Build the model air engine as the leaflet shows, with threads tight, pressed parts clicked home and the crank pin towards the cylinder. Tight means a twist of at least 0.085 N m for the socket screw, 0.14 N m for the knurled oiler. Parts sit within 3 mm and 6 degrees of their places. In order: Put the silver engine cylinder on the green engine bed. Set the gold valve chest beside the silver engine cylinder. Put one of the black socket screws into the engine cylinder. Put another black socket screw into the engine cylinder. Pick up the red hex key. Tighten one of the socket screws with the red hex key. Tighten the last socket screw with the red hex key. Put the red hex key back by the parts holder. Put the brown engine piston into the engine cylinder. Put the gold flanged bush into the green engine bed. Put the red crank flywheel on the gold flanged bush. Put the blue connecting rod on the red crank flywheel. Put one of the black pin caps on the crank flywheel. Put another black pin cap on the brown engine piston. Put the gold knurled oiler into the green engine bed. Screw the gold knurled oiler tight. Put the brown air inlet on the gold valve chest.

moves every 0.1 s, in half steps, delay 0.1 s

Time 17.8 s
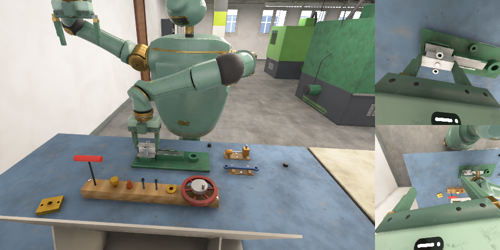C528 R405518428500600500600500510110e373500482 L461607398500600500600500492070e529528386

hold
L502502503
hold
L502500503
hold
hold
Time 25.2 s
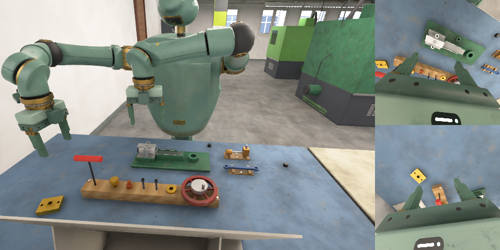C528 R402586362501600501514499599078e372526428 L465578394500600500600500510090e536509397

R496586436498458501500
R494582436496460500500
R496566449496468500500
R496544464498476501500
R499522479498486501500
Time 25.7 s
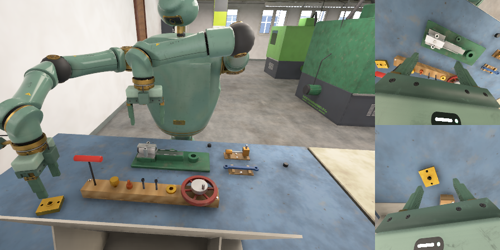C528 R401607346501600501479499598074e385537415 L465578394500600500600500510090e536509397

R499510489498494501503
hold
R499498498498500501495
hold
R500498500
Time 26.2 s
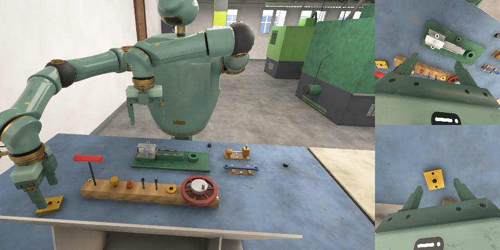C528 R401611343500600500472500596071e388539413 L465578394500600500600500510090e536509397

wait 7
R502498499
hold
hold
hold
R500518496500502500500
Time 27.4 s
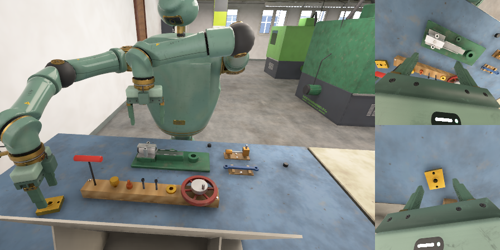C528 R401611343500600500472500596072e389539413 L465578394500600500600500510090e536509397

R501536488500504500500
R503546492
R501540497
R501524502
hold
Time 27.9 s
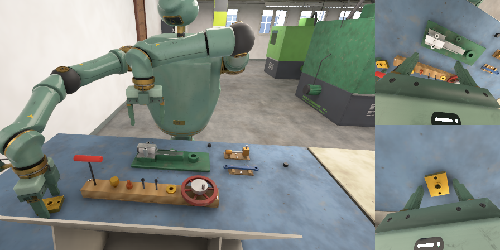C528 R401620341501600500474500597072e393545411 L465578394500600500600500510090e536509397

hold
R500498500498500501486
R500500500
hold
hold
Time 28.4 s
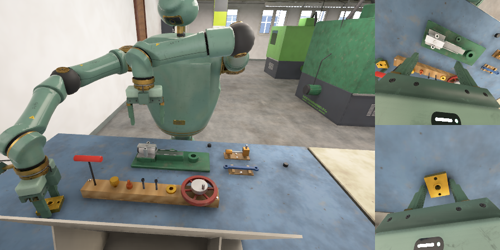C528 R401620341500600499474501597058e393545411 L465578394500600500600500510090e536509397

R500498500500500500480
hold
hold
hold
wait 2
R504474503 L526494499
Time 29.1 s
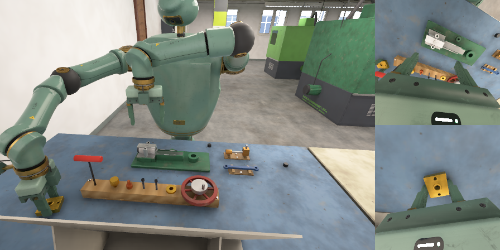C528 R401620341500600499474501597047e393545411 L465578394500600500600500510090e536509397

R507446506500498500500 L556488496
R515418513500492500500 L587484492
R521404521502488499500 L607486493
R525398524502486499500 L615486496
R527398525500484500500 L615486499
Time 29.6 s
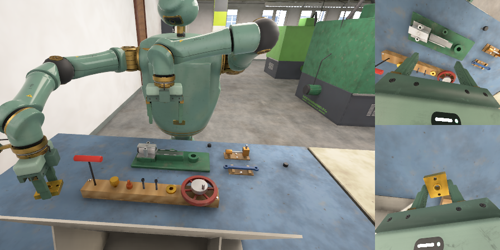C528 R404603344500600500468500595047e388537413 L484575392499600500600501510090e553506396

R528400527500484500500 L616486498
R528406531502486499500 L616488498e613506528
R535430537502482499500 L616492498e609514535
R544456541500476500500 L614496497
R558480552500466500500 L612500493
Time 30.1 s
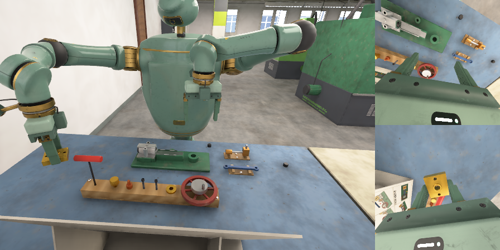C528 R412582352500600499454501589047e383523418 L515572391499600500600501509090e583507402

R570494564502460499500 L613502491
R577500570502456499500 L613508491
R580502571502454499500 L611512492
R578512571502456499500e504494498 L611516492
R575526569502458499500 L608516491
